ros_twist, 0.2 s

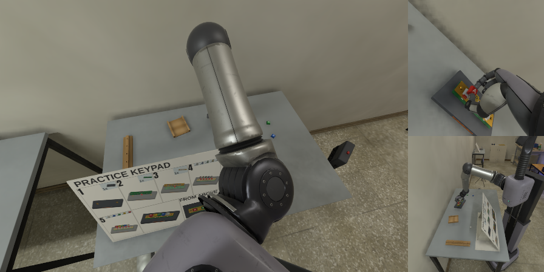R 343 -485 44, 0 0 -100, 66 -75 0, 6, tips 14 25 91, 15 51 92, 6 37 53, -8 36 46. Base. Head -50 60. Camera 94 -54 676, 33 -38 -86, -76 -65 0

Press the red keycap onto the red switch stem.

twist: {linear: {x: -0.003, y: 0.003, z: -0.023}, angular: {x: 0.00, y: 0.00, z: -0.04}}
gripper: {position: 0.000}
thumb: {thumb_x: 0.000, thumb_y: 0.000, thumb_z: 0.000}
index: {index_x: 0.000, index_y: 0.000, index_z: 0.000}
middle: {middle_x: 0.000, middle_y: 0.000, middle_z: 0.000}
ring: {ring_x: 0.000, ring_y: 0.000, ring_z: 0.000}
cmd_vel: {linear: {x: 0.000, y: 0.000}, angular: {z: 0.00}}
head: {pan: 0.00, tilt: 0.00}
